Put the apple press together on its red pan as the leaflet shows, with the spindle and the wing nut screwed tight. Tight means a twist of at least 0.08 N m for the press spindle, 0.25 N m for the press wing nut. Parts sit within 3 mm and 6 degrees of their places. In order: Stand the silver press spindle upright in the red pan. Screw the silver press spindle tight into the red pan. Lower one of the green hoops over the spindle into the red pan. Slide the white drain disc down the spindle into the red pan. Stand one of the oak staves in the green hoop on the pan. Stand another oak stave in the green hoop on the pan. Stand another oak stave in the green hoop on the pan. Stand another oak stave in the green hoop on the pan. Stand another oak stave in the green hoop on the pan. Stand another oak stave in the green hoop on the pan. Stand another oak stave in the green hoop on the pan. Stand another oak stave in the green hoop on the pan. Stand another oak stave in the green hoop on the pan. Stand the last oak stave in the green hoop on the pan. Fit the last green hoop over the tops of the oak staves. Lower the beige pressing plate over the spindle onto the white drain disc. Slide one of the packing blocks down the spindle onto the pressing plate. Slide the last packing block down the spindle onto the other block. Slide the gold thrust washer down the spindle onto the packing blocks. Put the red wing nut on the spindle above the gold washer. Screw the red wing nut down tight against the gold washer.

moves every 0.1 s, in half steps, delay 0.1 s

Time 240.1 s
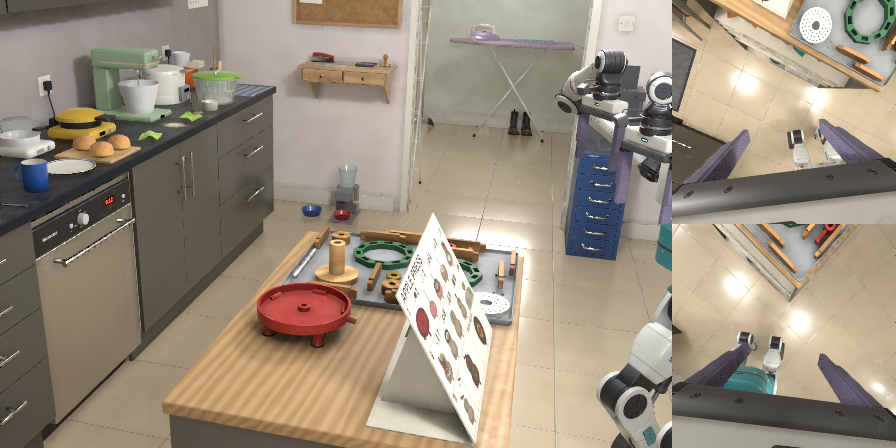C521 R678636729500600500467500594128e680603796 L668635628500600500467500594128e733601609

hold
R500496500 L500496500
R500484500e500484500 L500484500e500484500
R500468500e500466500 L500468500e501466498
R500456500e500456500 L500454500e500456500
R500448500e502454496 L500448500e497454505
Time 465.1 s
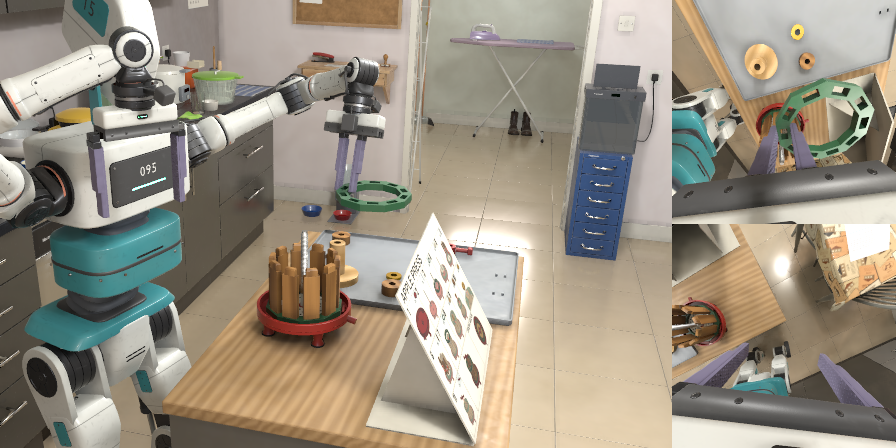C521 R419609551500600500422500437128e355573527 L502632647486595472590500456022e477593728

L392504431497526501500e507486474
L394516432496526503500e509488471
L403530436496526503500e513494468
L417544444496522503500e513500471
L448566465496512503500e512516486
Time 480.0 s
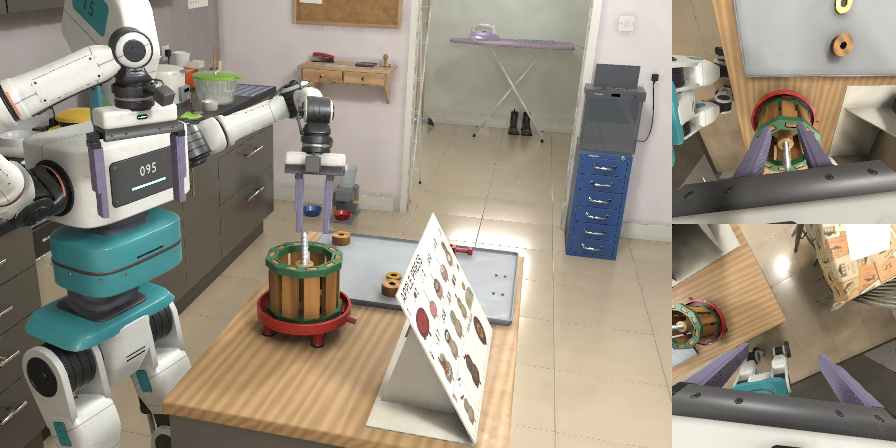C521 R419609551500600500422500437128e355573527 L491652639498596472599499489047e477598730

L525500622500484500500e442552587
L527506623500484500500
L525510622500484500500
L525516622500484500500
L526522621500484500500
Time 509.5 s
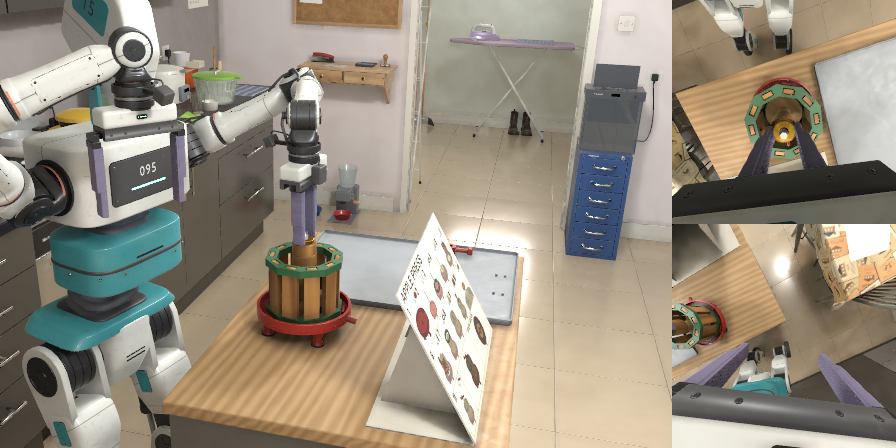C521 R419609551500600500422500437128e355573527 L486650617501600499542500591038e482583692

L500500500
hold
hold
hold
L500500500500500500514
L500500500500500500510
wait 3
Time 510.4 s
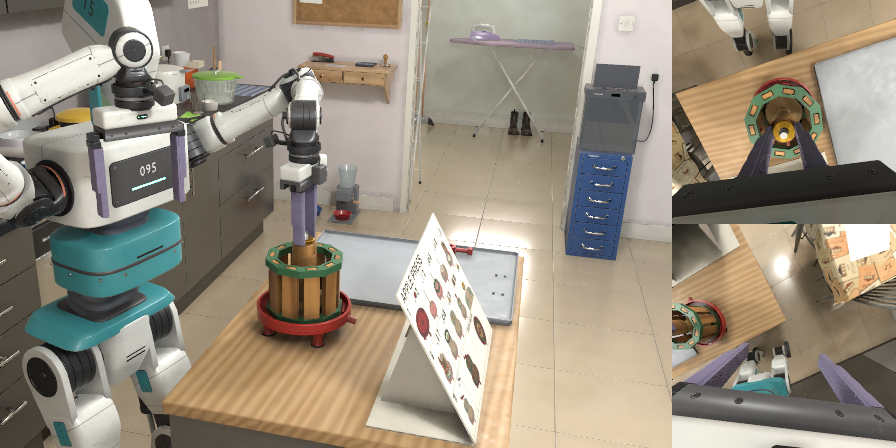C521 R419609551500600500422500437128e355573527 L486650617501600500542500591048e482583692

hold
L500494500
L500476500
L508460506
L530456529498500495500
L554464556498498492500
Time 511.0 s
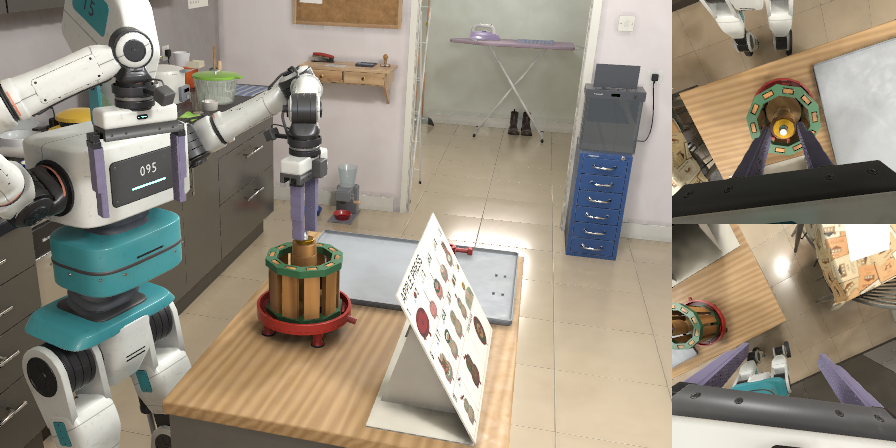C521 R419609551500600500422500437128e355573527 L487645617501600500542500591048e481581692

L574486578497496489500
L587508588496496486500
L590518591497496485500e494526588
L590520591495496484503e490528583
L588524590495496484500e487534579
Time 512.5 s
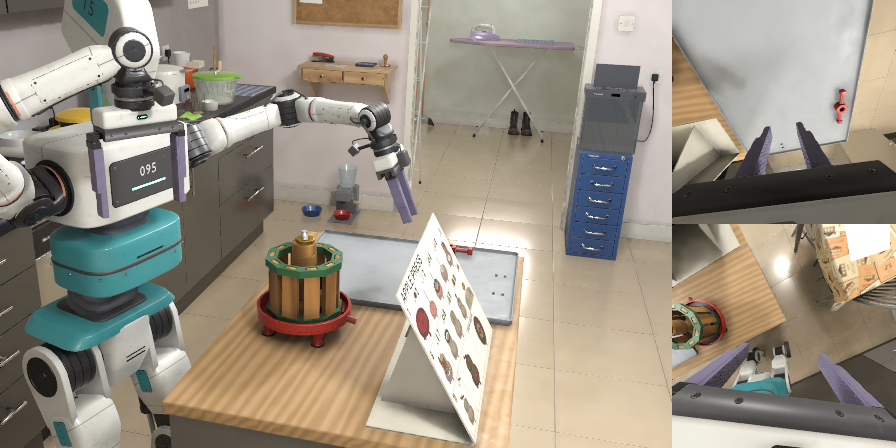C521 R419610551500600500422500437128e355573527 L553662686538592488532499595045e471607743

L581554582497498485500
L580556579496498486500
L579556577494496486500
L575552572494496486500
L563546564495498488500
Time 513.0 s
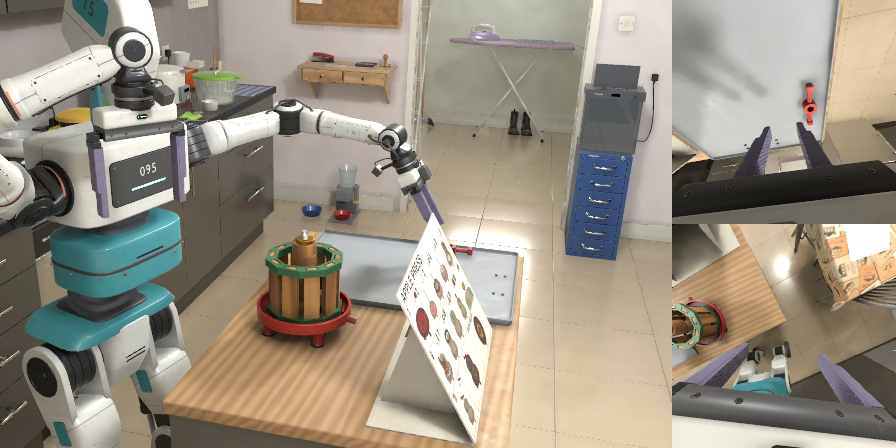C521 R419609551500600500422500437128e355573527 L574678709549586486529499596046e471613744

L550536547496498491500
L535524528497498494500
L518510509
hold
L501498498
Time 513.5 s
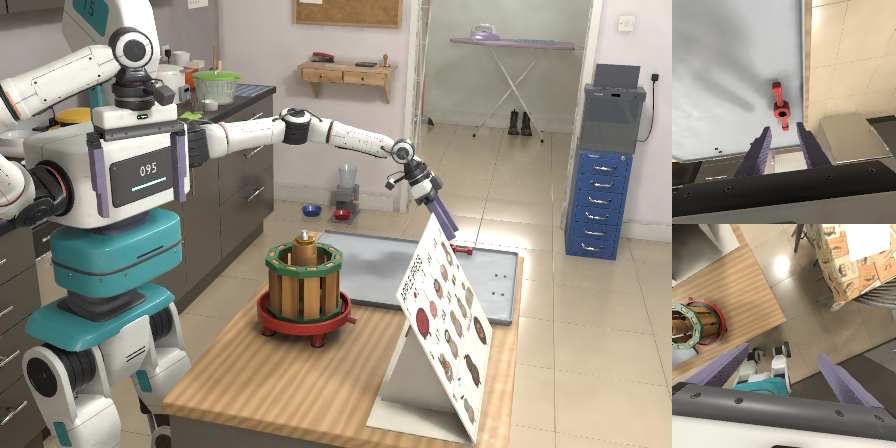C521 R419609551500600500422500437128e355573527 L586686721554582484528500596046e475617739

hold
hold
L500518500
L500538500
L500544500500498500500
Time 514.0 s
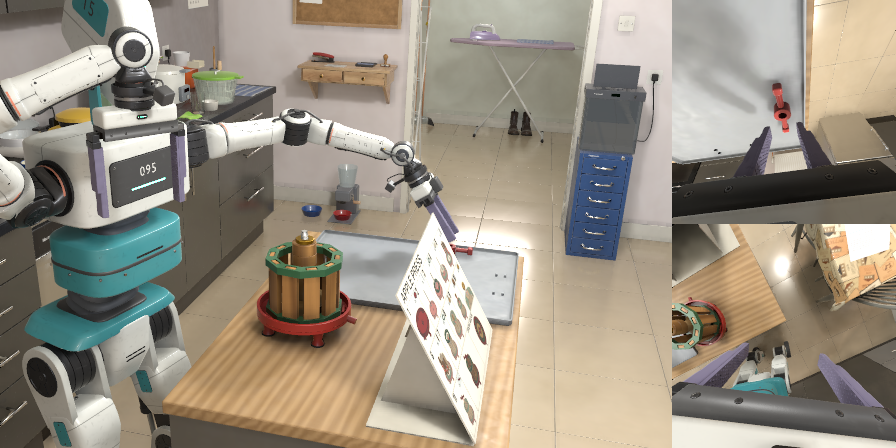C521 R419609551500600500422500437128e355573527 L586689721555582484528500596046e475617739

L501538498501498498460
L501524498501500498460
L498508499500500500460
L500500500500500500460
L500500500500500500490
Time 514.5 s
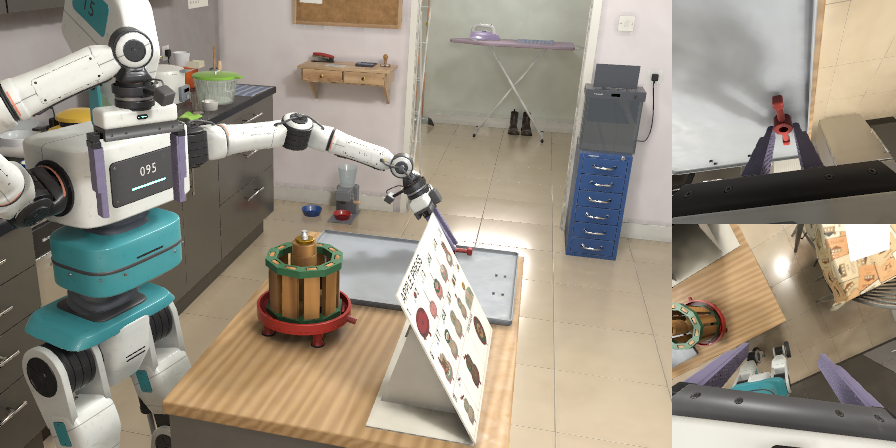C521 R419609551500600500422500437128e355573527 L586695721555582485527500596033e476620738

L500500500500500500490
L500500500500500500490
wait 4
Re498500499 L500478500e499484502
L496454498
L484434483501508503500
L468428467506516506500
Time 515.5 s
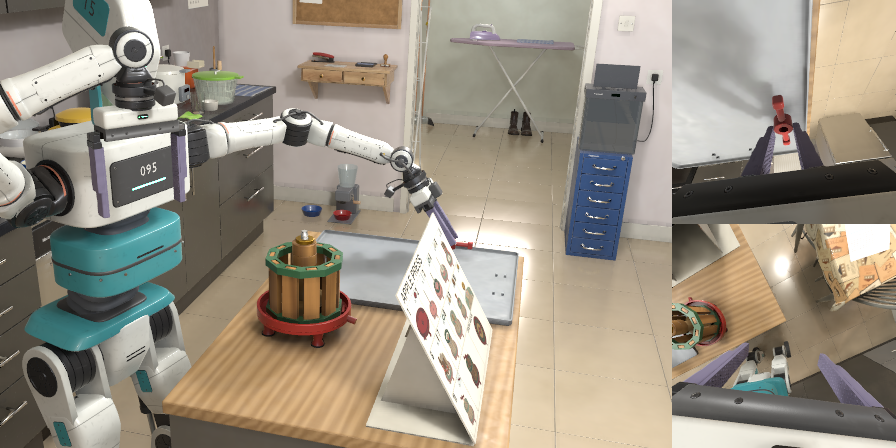C521 R419609551500600500422500437128e355573527 L584687719554582484529500596033e475616740

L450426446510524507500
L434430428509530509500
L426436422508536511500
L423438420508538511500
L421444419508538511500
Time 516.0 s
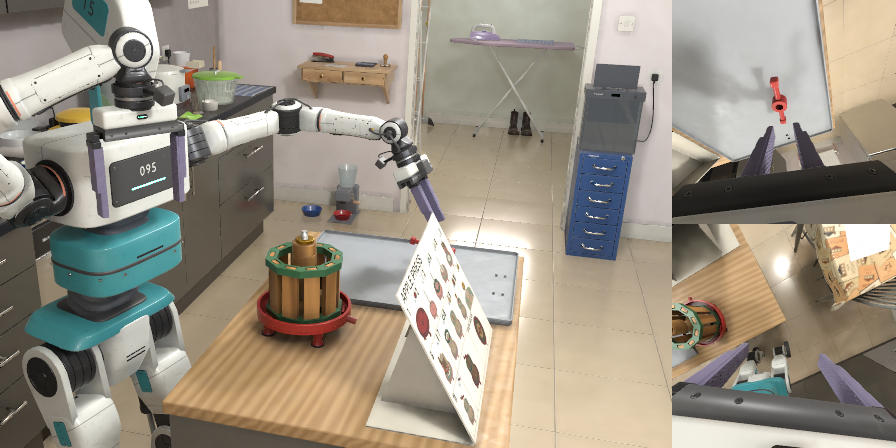C521 R419609551500600500422500437128e355573527 L569671703544587478552495585034e470612745

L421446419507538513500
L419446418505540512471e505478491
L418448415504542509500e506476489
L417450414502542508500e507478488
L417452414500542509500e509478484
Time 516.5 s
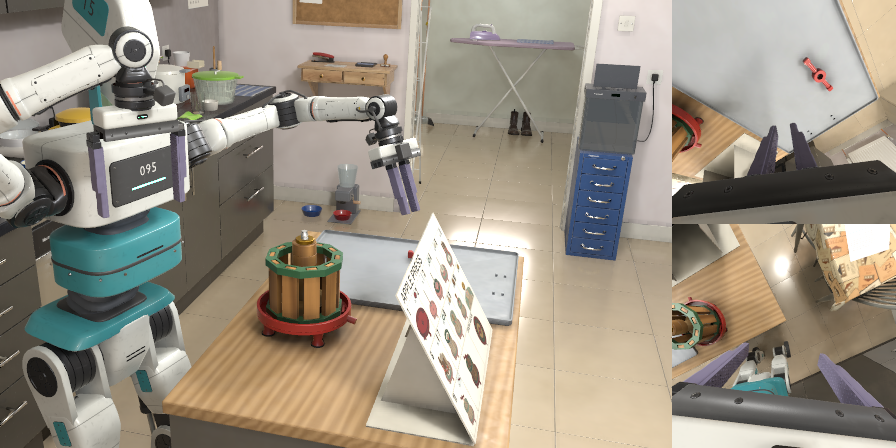C521 R419609551500600500422500437128e355573527 L548655681528591470579496561013e469608744

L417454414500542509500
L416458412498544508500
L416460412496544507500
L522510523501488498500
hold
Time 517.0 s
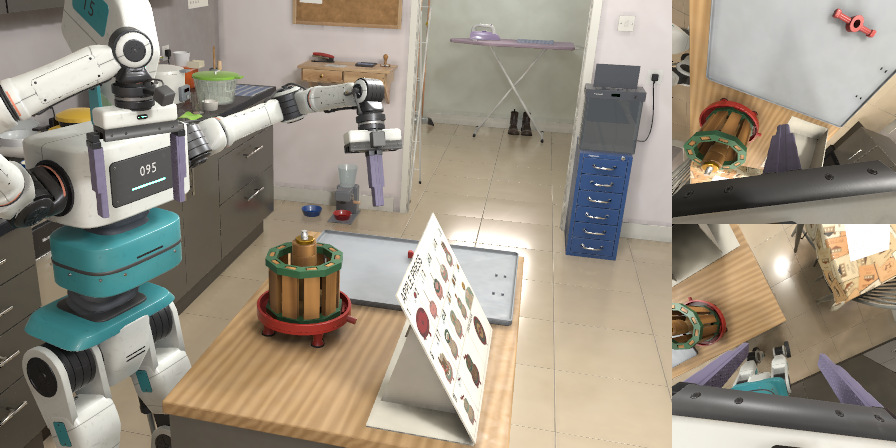C521 R419609551500600500422500437128e355573527 L528644659511592463596500529000e473602739

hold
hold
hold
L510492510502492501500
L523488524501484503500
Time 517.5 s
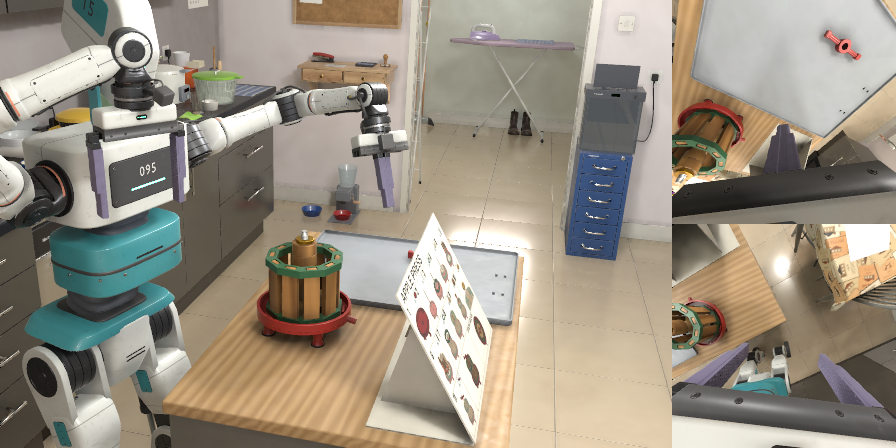C521 R419610551500600500422500437128e355573527 L535648667517592466591499542000e472604741

L542500545503470504500e498492499
L556522564504458505540
L565544573504450505540
L566560576504448505540
L565570573504450502540
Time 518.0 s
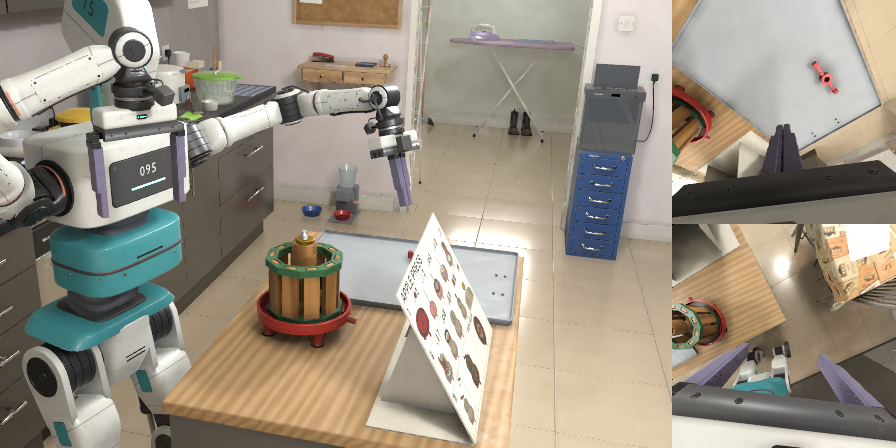C521 R419609551500600500422500437128e355573527 L549653683523594475570501571012e472604741

L561576572503452499523
L557584567503456499500
L555586563501458498500
L549582553500462496500e511510488
L540574544500468496500e512510486
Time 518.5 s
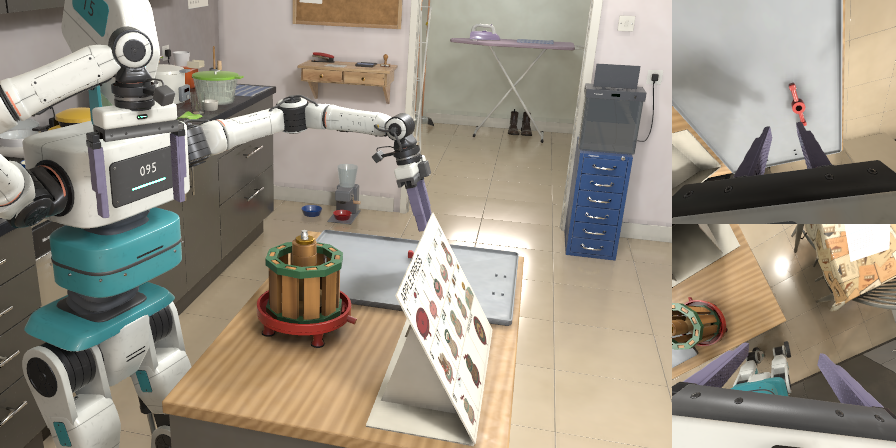C521 R419609551500600500422500437128e355573527 L564675701530595488535500594046e475609739

L530554532500478496500
L520540522499486497500
L509520512501492498500
L503506504
hold
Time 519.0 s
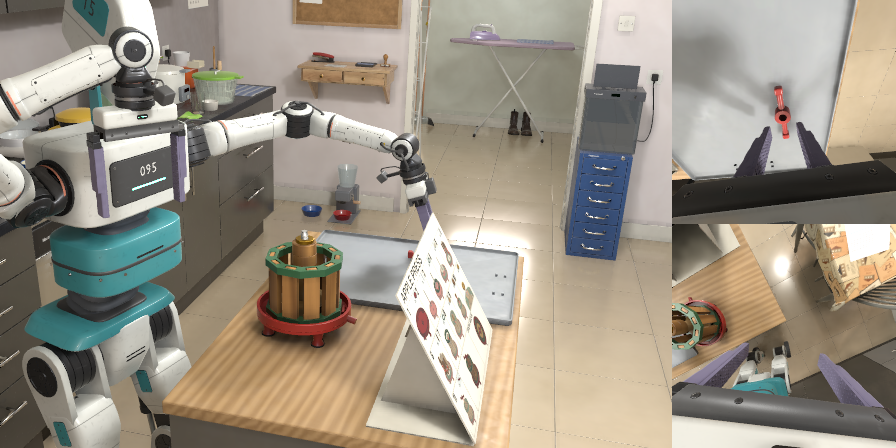C521 R419609551500600500422500437128e355573527 L570686708533594494519500598046e477611736

hold
hold
L503514499
L504526500
L504532500
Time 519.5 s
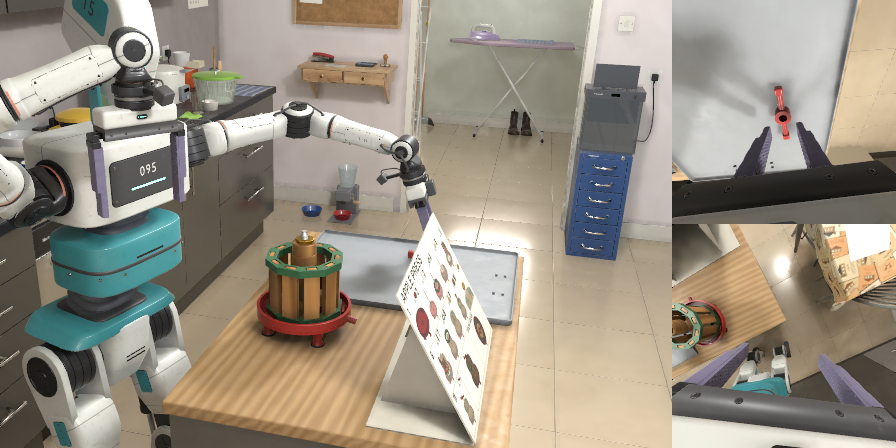C521 R419609551500600500422500437128e355573527 L571688708534594494520499598046e477612735

L503534499
L501532498
L500526500500500500460
L500516500500500500460
L500506500500500500460
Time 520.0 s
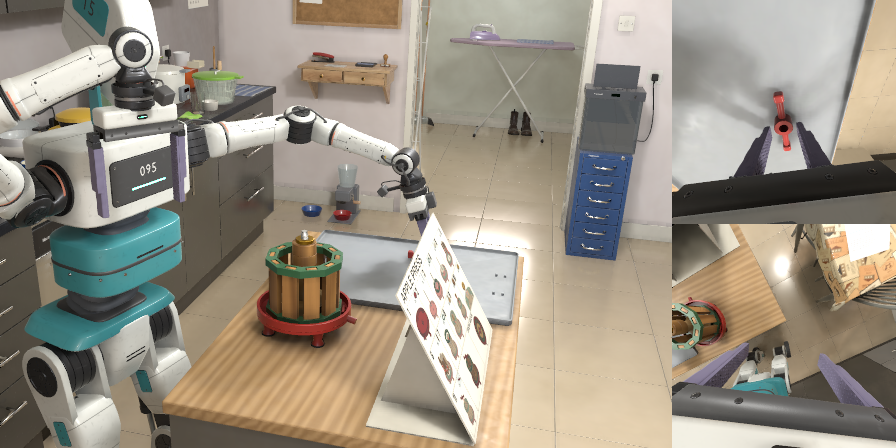C521 R419609551500600500422500437128e355573527 L571696708533594494520500598043e479615733

L499500502500500500460
L499500502500500500490
L500500500500500500490
L500500500500500500490
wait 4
L500478500
L496456498500502500500
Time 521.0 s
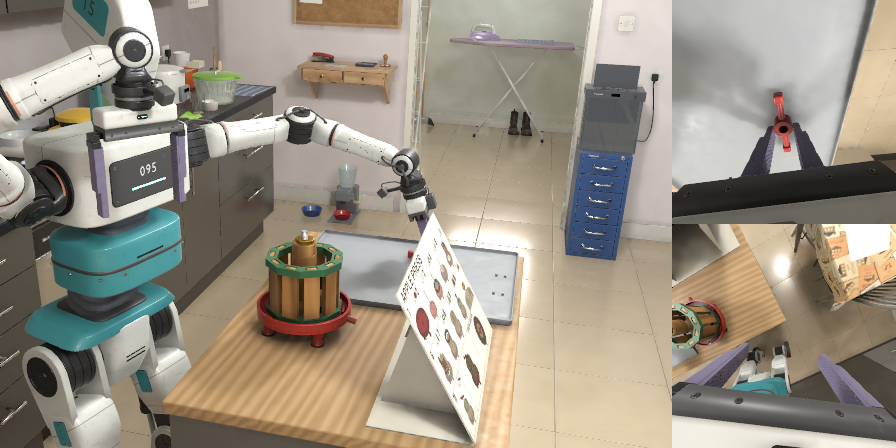C521 R419610551500600500422500437128e355573527 L571695708533594494520500598033e478614734

L486434483502508501500
L472424467503516504500
L456422447504528505500
L438428433505536507500
L431430425505540507500e490470506
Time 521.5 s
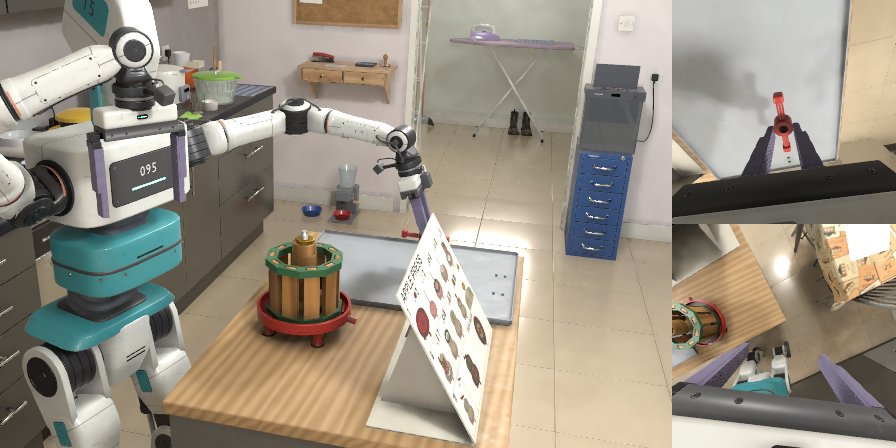C521 R419609551500600500422500437128e355573527 L562676697529595491538497592033e475609738

L430432424505542507500
L428434423505544507500
L426436422505544507500
L425440419502544508500
L424442418501546507500
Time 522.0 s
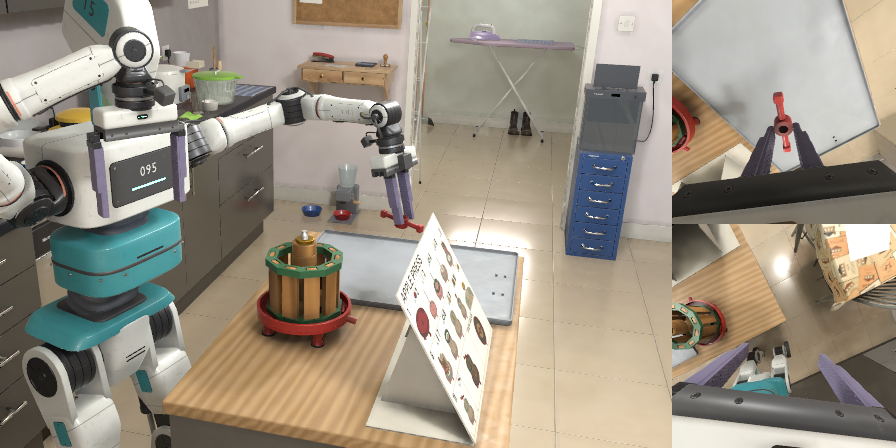C521 R419609551500600500422500437128e355573527 L545660679520597486568496573033e474603737

L423444415499548506500
L422446417500548504500e508470472
L420450416500548504500e507466470
L421454415497546505500
L421458415495548504500
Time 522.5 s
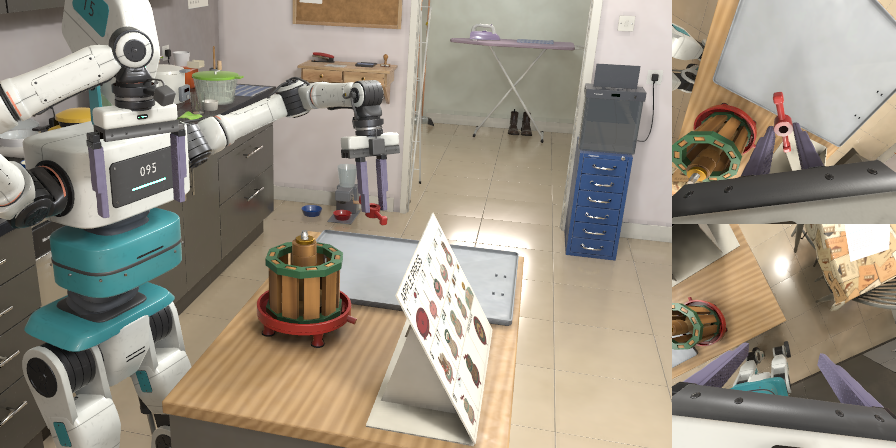C521 R419609551500600500422500437128e355573527 L524646656508598480593500536033e476596731

L419462414494548503500
L419464414494548503500
L418468413492550502500e509474453
L418474413491550500500
L418480413489548499500
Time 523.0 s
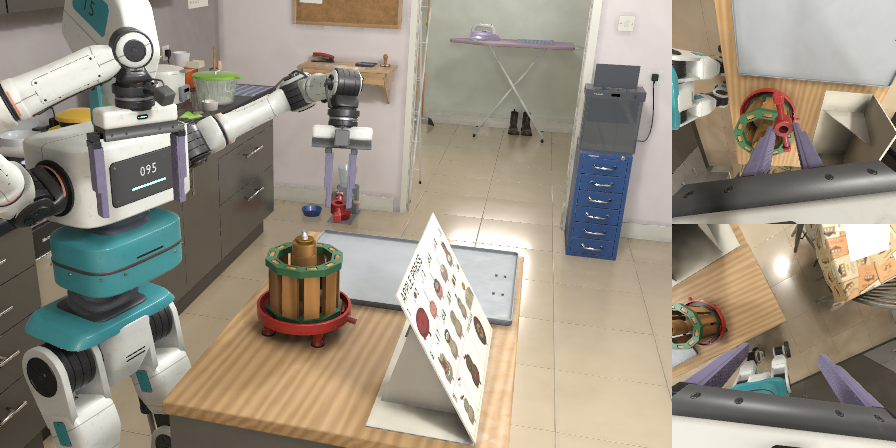C521 R419610551500600500422500437128e355573527 L502637632495596474600502491033e480590720

L424486418488544501500
L433496430488540501500
L457512454493526501500
L481526481497512501500
L496520495
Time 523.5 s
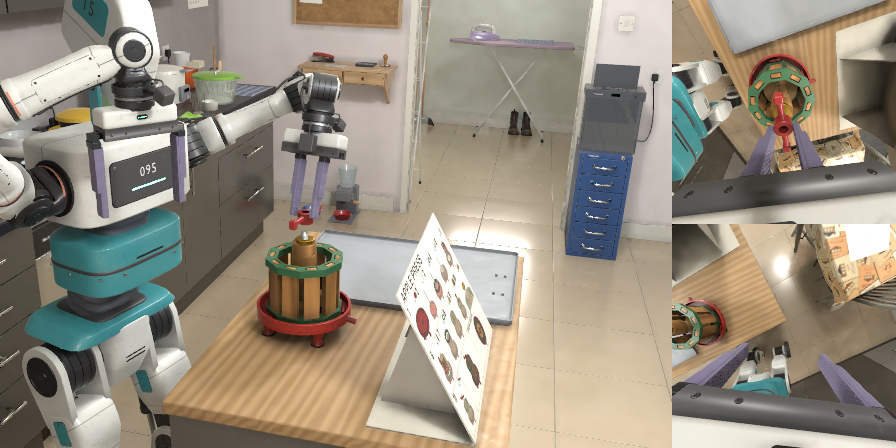C521 R419610551500600500422500437128e355573527 L485636614486594470591500458033e483588708

hold
hold
hold
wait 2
L500502500498500499500
L501508503
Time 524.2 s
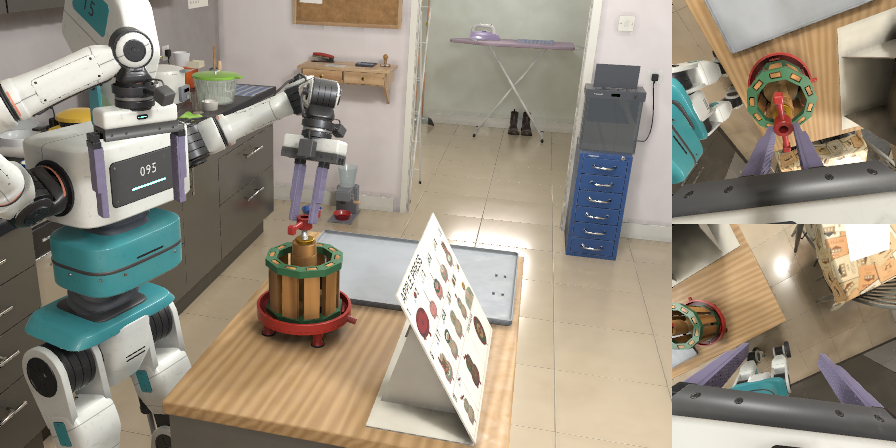C521 R419609551500600500422500437128e355573527 L485639614486594469590500457033e483590708

L500510504
L501510503e499500506
L500510500e498498504
L500508500
L500506500
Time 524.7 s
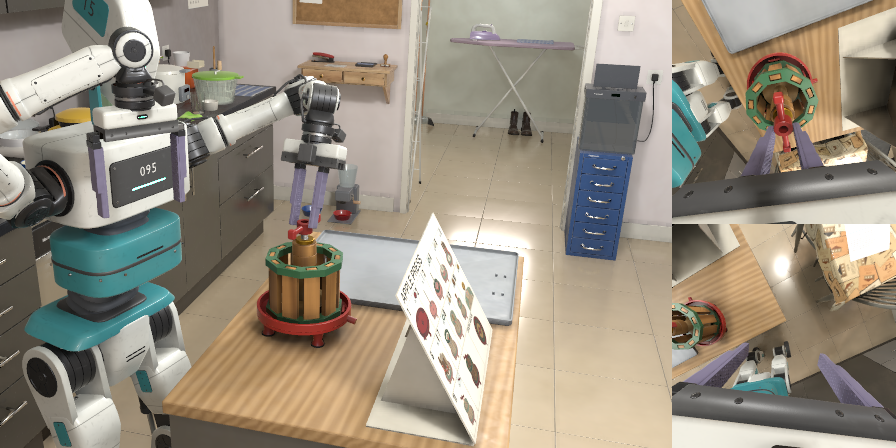C521 R419610551500600500422500437128e355573527 L485641615486594469590499457033e483590709

L500504500
hold
hold
L500500500
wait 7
L500500500500500500514
L500500500500500500510
hold
hold
hold
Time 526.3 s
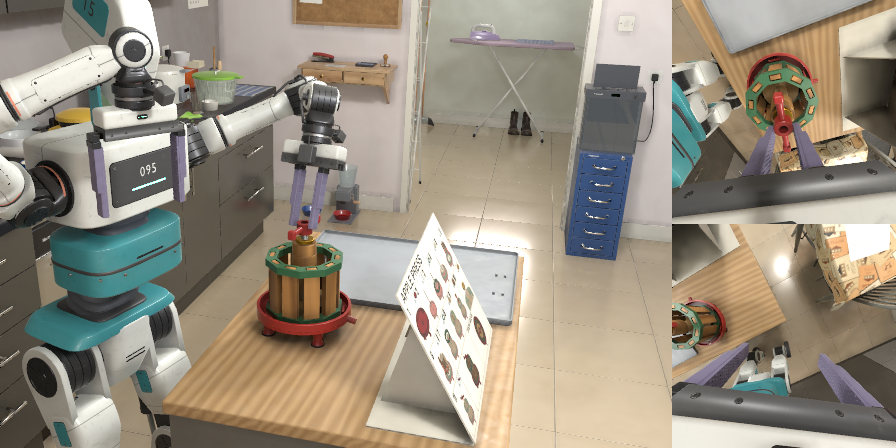C521 R419609551500600500422500437128e355573527 L485641615486594469590500457034e483590709

hold
hold
hold
L500496500
L500492500
L500486500
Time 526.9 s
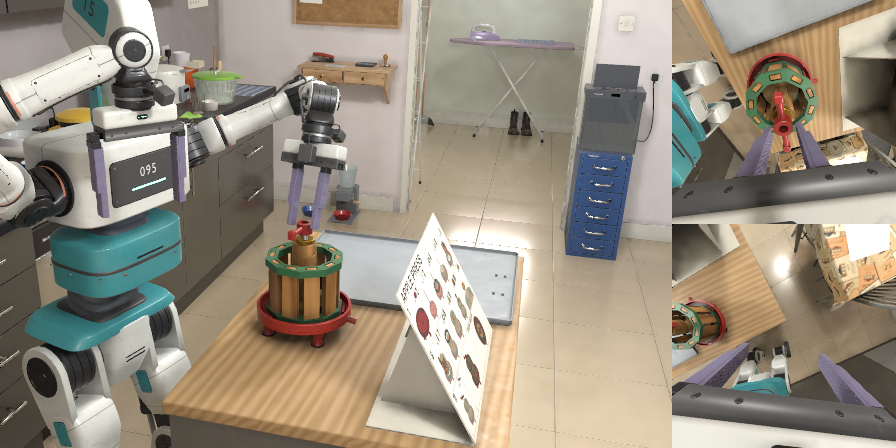C521 R419609551500600500422500437128e355573527 L485641615486594469590499457043e483590709

L500482500
L499484502501500498500
L494490506506500497460
L487496511514500494460
L481500515521500491460
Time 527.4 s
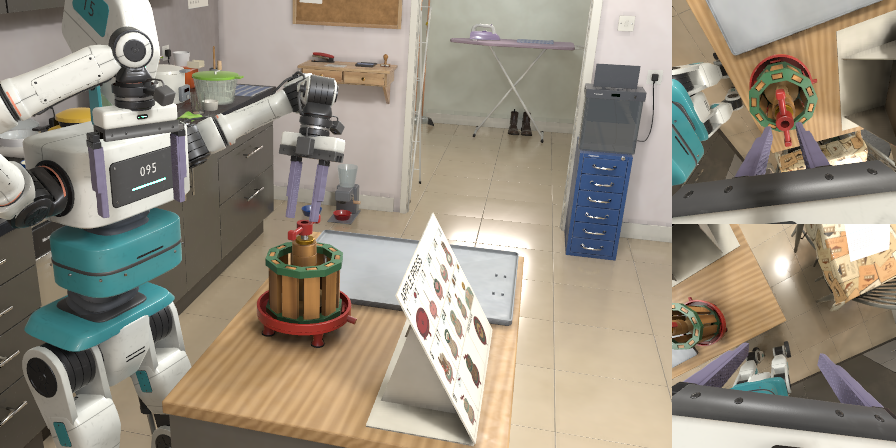C521 R419609551500600500422500437128e355573527 L484637616487595472590499457040e483588708

L474504518525500488471
L473504522527500487500
L475502521527500487500
L482502517524500490500
L487506511514500494500
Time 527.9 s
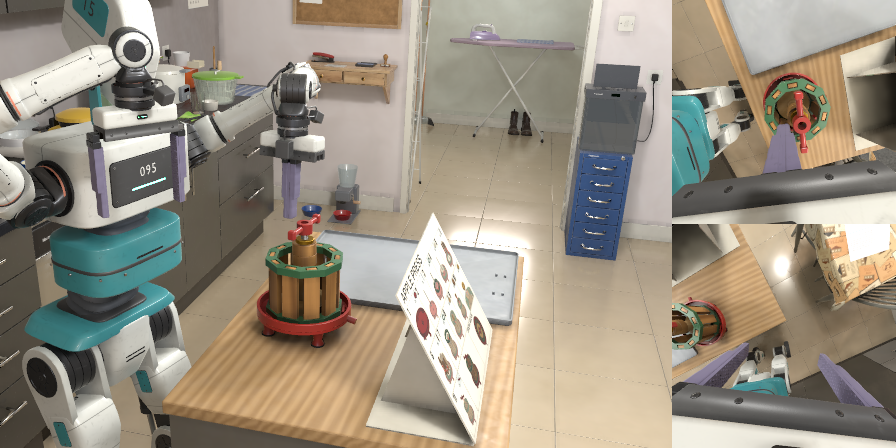C521 R419609551500600500422500437128e355573527 L478638620498600495590500457000e480581699

L493510505506500497500
L498518504
L501524503
L509524514e503506515
L523520526500498500500
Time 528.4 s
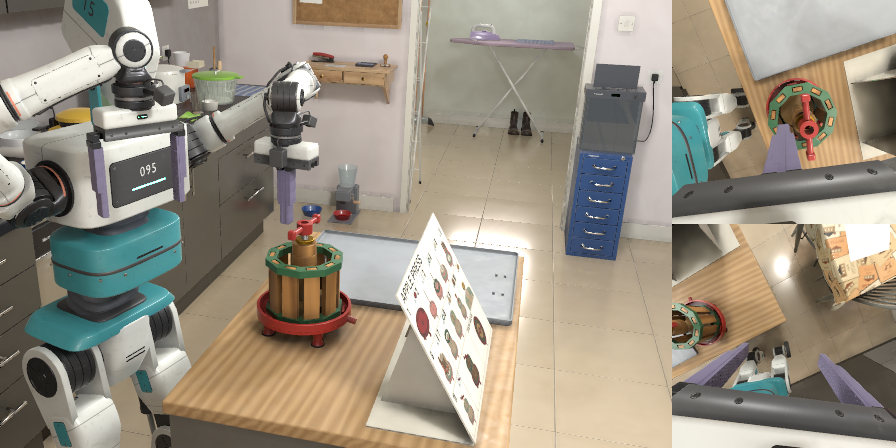C521 R419609551500600500422500437128e355573527 L477643623500600500590500457000e480580698

L541512529500496500500
L558506522
L567502502500496500500
L565500480500496500500
L555500461501496498500
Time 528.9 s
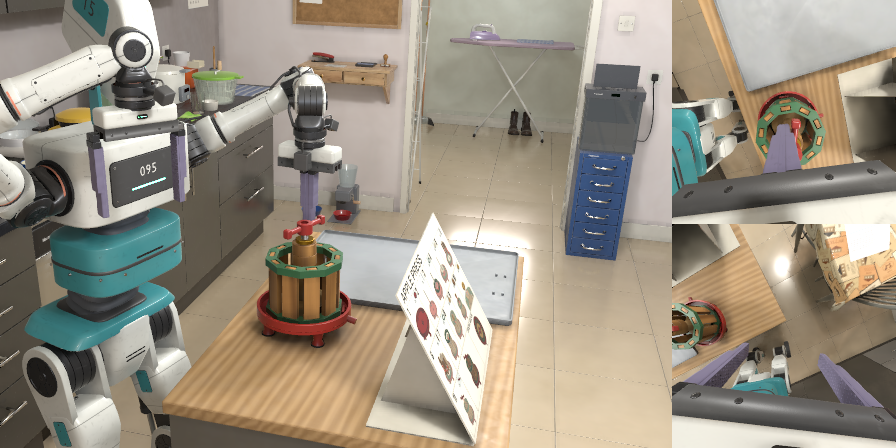C521 R419609552500600500422500437128e355573527 L490645626500600500592500460000e481584702

L537500443501496498500
L514502432
L491500432498496499500e491492436
L466500441498496499500e488488450
L448500456498496499500e488488467
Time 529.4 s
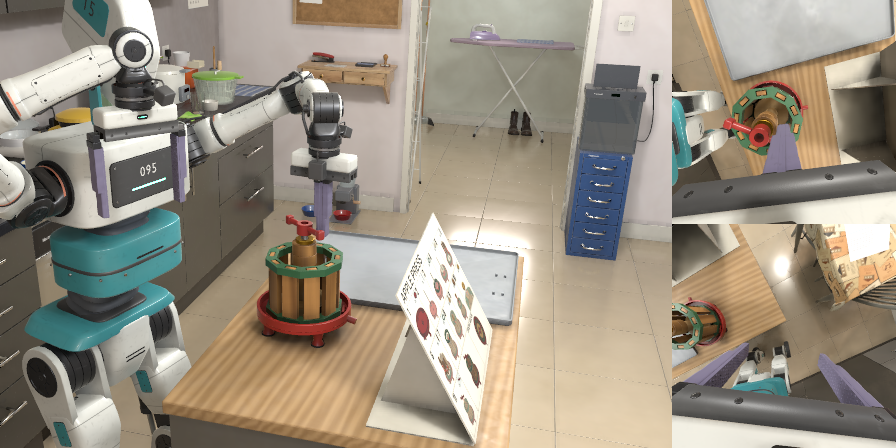C521 R419610551500600500422500437128e355573527 L495645611500600501593500463000e482584686

L436500479
L432500500498496499500
L437500525500496500500
L449500545500496500500
L470500561499496502500
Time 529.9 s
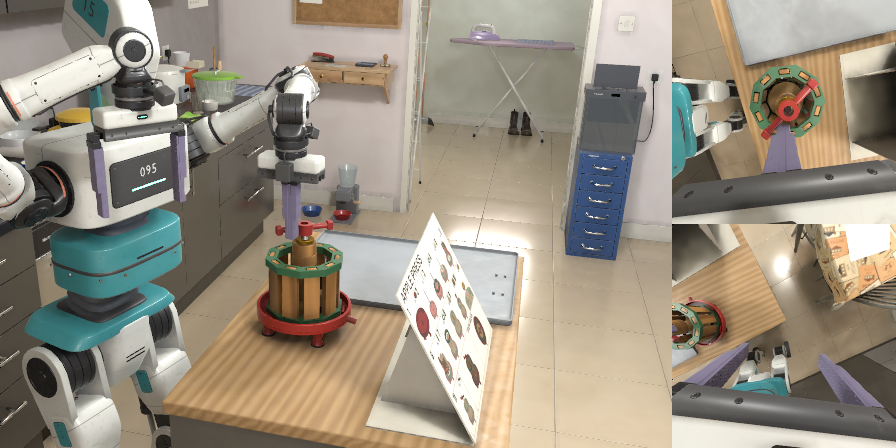C521 R419609551500600500422500437128e355573527 L479645610501600500594499466000e480580684

L493500569501496503500
L517502566
L538502557502496501500e501508553
L556500539
L566500517502496501500
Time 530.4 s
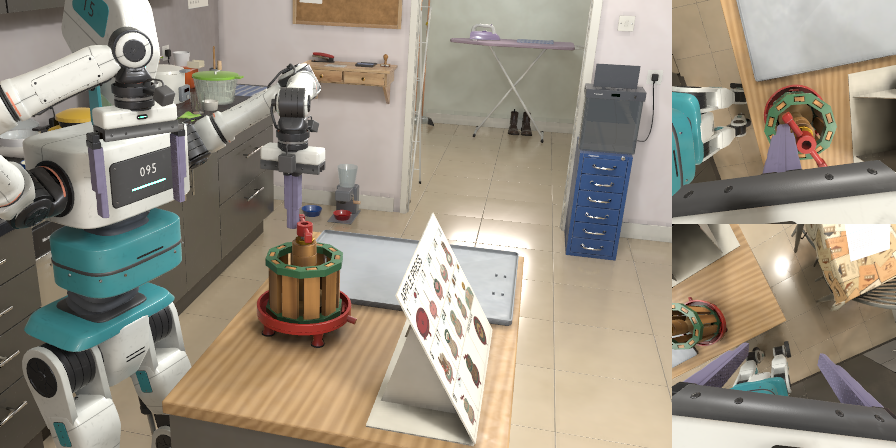C521 R419609551500600500422500437128e355573527 L481645626500600500595500470000e480582700

L566502492502496501500
L564502473
L559502454500494496500
L531504437501494498500
L498500431
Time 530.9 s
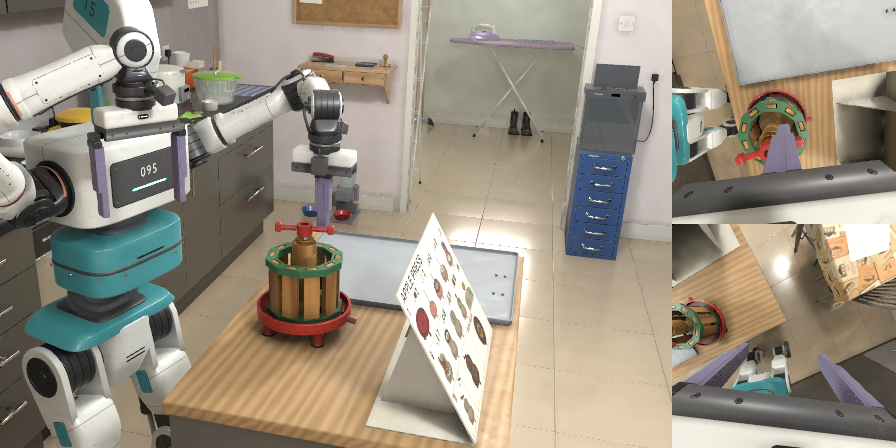C521 R419609552500600500422500437128e355573527 L497645620499600500596501473000e482584695

L481500433499496497500
L484500457e491490466
L494500486
hold
hold
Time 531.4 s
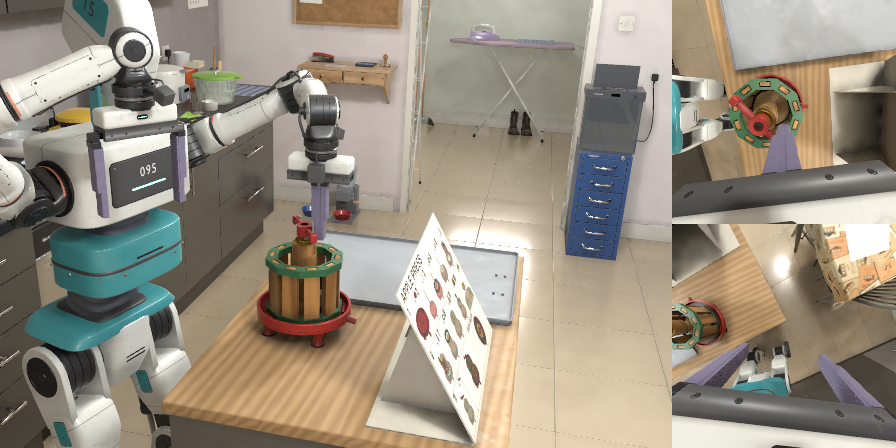C521 R419609551500600500422500437128e355573527 L495645609500600501597500475000e481583683

L471500487498498499500
L444502477
L431502488500498500500
L433500511500496500500
L443500535499496502500
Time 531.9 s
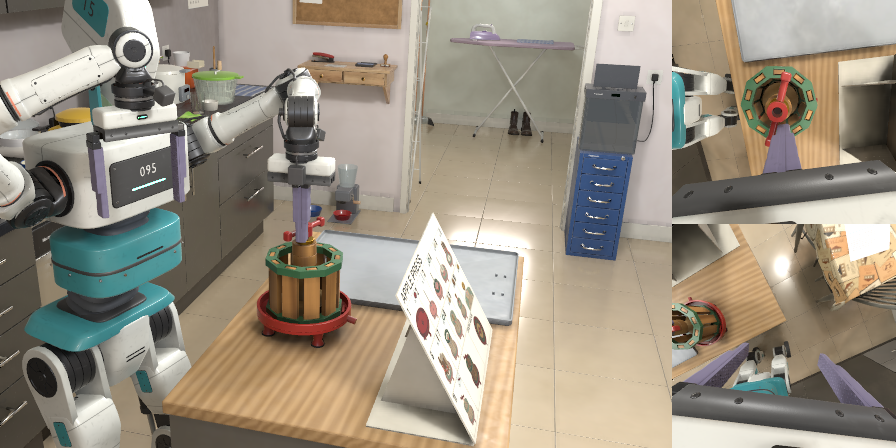C521 R419610551500600500422500437128e355573527 L483646607501600500597499477000e480581682

L457500554501496503500
L481500565501496503500
L504500568500496500500e501500566
L529500561500496500500e501504562
L549500549
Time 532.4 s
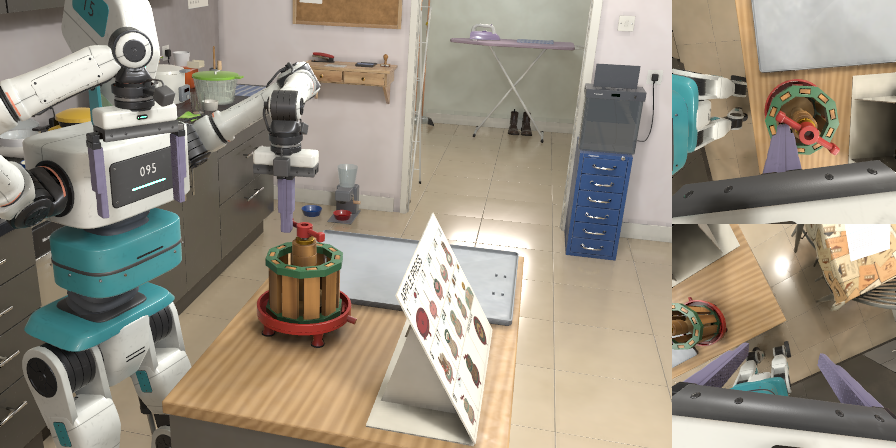C521 R419609551500600500422500437128e355573527 L477646622501600500598499480000e480580696

L563502527502496501500
L568502505
L566502483503496499500
L566502465501494498500
L537502443500496500500
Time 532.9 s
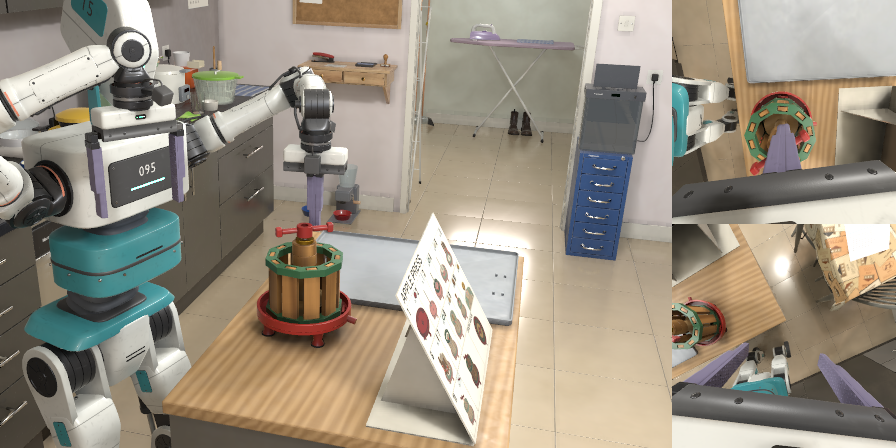C521 R419609551500600500422500437128e355573527 L493646624500600500599500483000e482584700

L513500430501496498500
L486498429499496497500
L467500439499496497500e487486448
L448502456499496497500
L437500478498496499500
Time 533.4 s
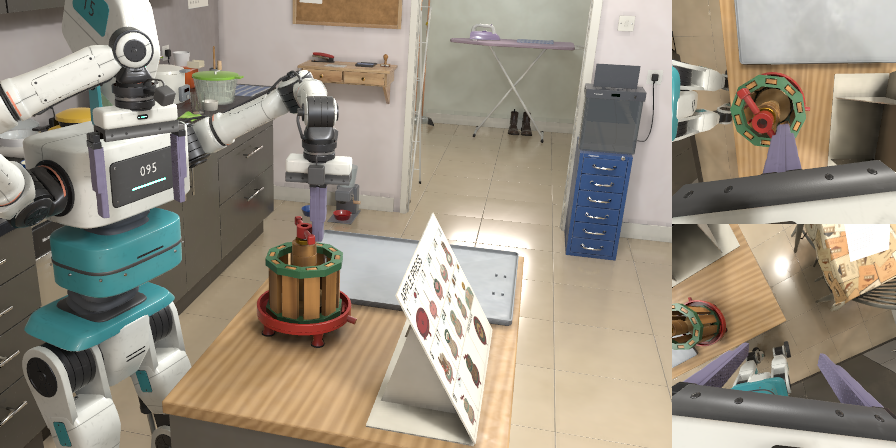C521 R419609551500600500422500437128e355573527 L492646608500600501599500487000e481583683

L433500503497496501500
L435500524
L450500546500496500500
L470500561
L494500567501496503500
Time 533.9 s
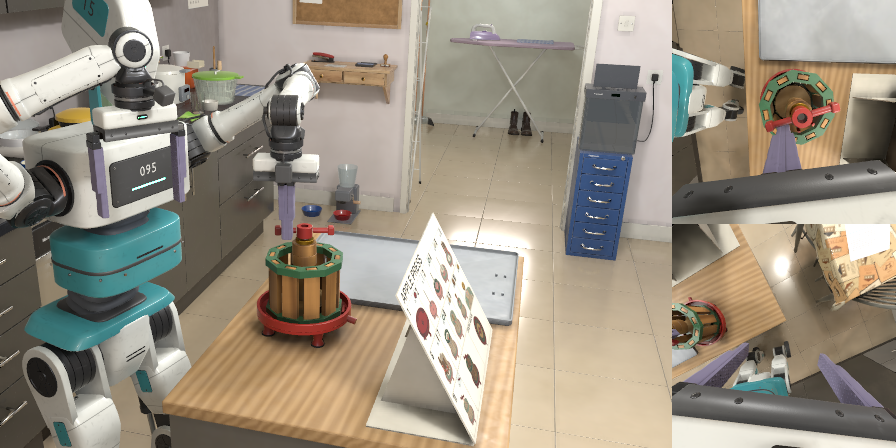C521 R419610551500600500422500437128e355573527 L477646613501600500600499490000e480580687

L516500568501496503500e500504564
L540500556502496501500
L556500539502496501500
L565502514
L569502494502496501500
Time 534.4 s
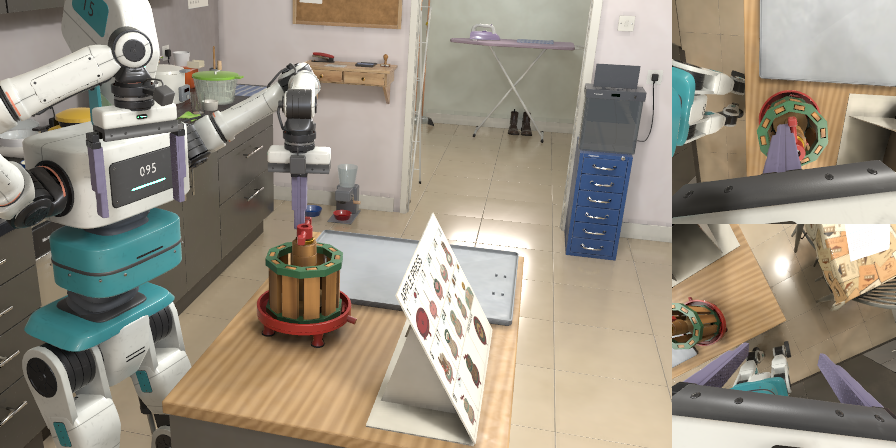C521 R419609551500600500422500437128e355573527 L484646626500600499600500493000e480582702

L569502473
L551502452501496498500
L523502435501496498500
L500500428499496497500
L479500434499496497500e488488442
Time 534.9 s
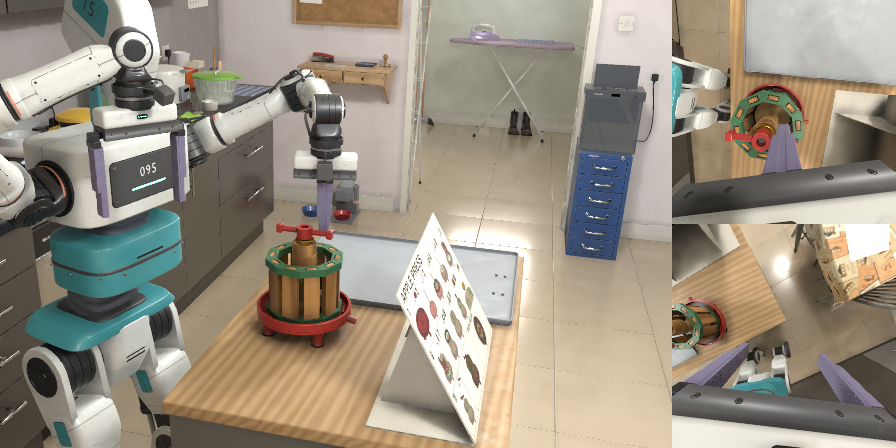C521 R419609551500600500422500437128e355573527 L497647616499600501600501497000e482584691

L456502447499496497500
L440500468498496499500
L431500488498496499500
L433500514
L443500535499496502500
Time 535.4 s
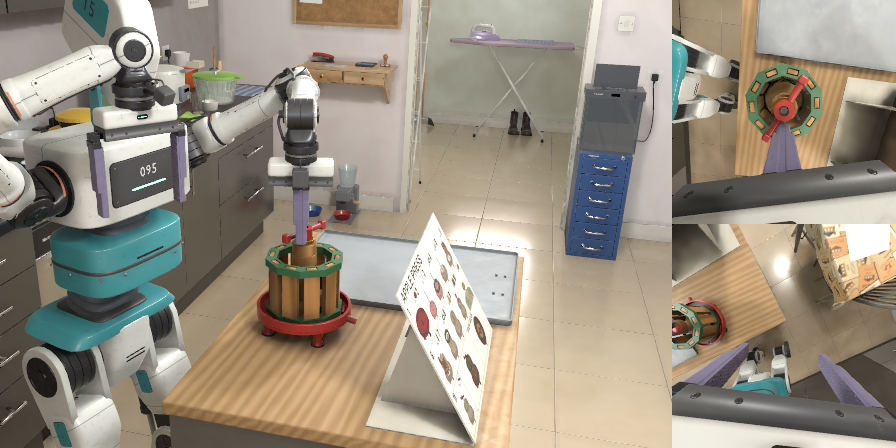C521 R419610551500600500422500437128e355573527 L481647608501600500600499501000e479580683

L462500554499496502500
L481500565
L502500564502496501500e499498561
L516500554
L523500537
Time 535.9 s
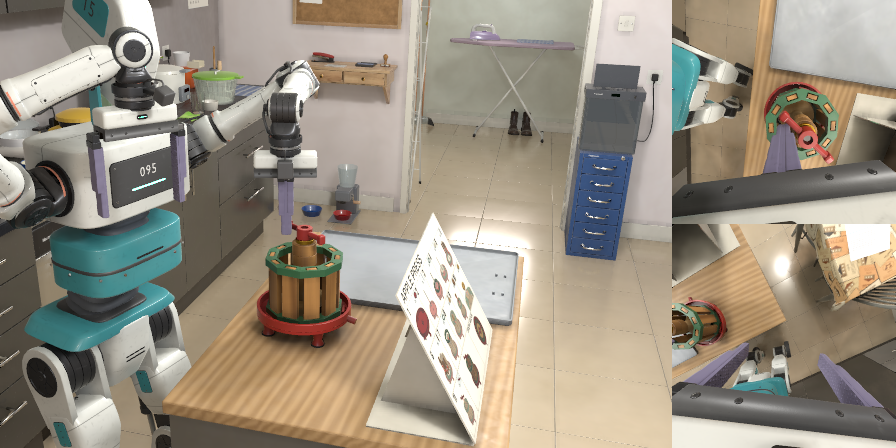C521 R419609551500600500422500437128e355573527 L477647622501600500600499504000e479579696

L523502524502498501500
L514502512
hold
hold
hold
L501486503
